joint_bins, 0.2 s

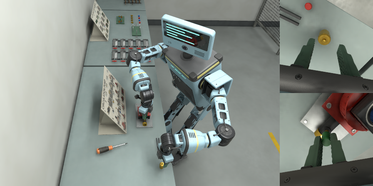R joints 122 -2 -102 82 -80 78 143, 457 82 85, 0 0 -100, -87 -49 0, 16. L joints 106 60 -81 86 86 -91 14, 535 420 82, -1 0 -100, 21 98 0, 44. Torso joints 428. Base. Camera 1012 868 1260, -38 -60 -70, -86 50 4

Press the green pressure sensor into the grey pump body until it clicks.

125 127 126 128 126 126 129 21 128 128 128 128 128 128 128 102 128 128 128 128
